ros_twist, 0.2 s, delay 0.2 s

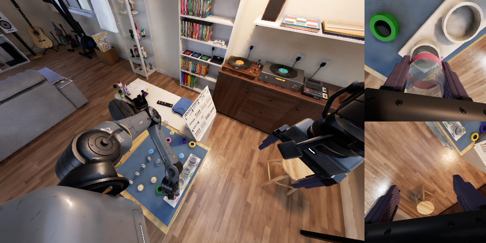R 461 47 1424, 0 0 -100, 0 100 0, 94. L 167 163 859, -5 -10 -99, 92 -40 0, 53. Base. Camera 191 66 1738, 25 53 -81, 91 -42 0

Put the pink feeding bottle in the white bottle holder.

right_twist: {linear: {x: 0.000, y: 0.000, z: 0.000}, angular: {x: 0.00, y: 0.00, z: 0.00}}
right_gripper: {position: 0.094}
left_twist: {linear: {x: -0.005, y: -0.009, z: -0.022}, angular: {x: 0.22, y: -0.11, z: 0.00}}
left_gripper: {position: 0.044}
cmd_vel: {linear: {x: 0.000, y: 0.000}, angular: {z: 0.00}}
